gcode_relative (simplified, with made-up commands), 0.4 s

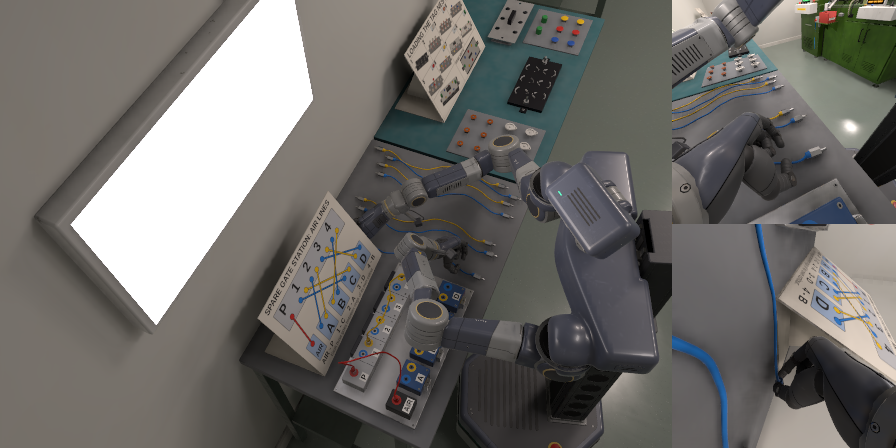R 633 -261 23, 79 -24 -57, 31 95 2, 0, tips 15 35 124, 16 56 125, 7 44 66, -10 42 59, -21 40 53. L 293 -154 36, -43 18 -88, 38 92 0, 8, tips 18 -30 106, 18 -64 108, 6 -43 74, -10 -40 66, -22 -39 60. Base. Camera 369 759 1633, 16 -53 -83, -98 -14 -11

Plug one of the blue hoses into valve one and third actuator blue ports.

T1 G91 G1 X-2.4 Y-9.8 Z55.8 A0.1 B0.1 C-1.5 S0.0
T2 G91 G1 X0.0 Y0.0 Z0.0 A0.0 B0.0 C0.0 S8.6
